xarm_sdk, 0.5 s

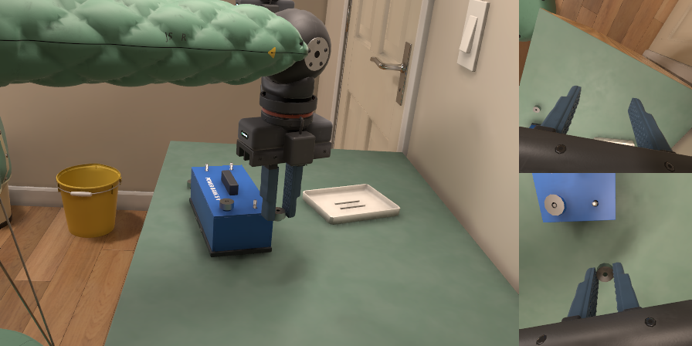R 702 -477 102, 0 0 -100, 93 38 0, 20. L 716 19 203, -1 0 -100, 98 20 -1, 60. Camera 598 -1126 416, 11 92 -38, 99 -9 7
right.set_servo_cartesian([702.3, -476.6, 102.4, 179.9, 0.0, 112.1])
right.set_gripper_position(153)
left.set_servo_cartesian([716.4, 19.1, 202.6, -179.7, -0.1, 101.4])
left.set_gripper_position(465)

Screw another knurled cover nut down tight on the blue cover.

right.set_servo_cartesian([696.7, -459.9, 119.7, 179.9, -0.1, 133.3])
right.set_gripper_position(108)
left.set_servo_cartesian([716.6, 19.2, 202.5, -179.7, -0.1, 101.4])
